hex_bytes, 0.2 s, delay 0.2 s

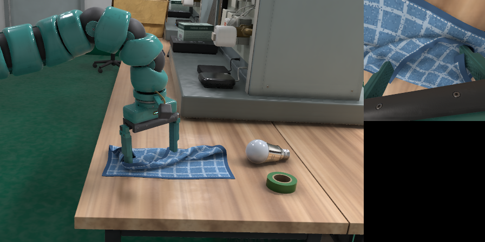R -40 396 878, 7 100 6, -79 9 -61, 110. Camera 421, 2 34 94, 100 -7 0

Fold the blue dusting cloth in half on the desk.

7F58B87DA80D7FA804006
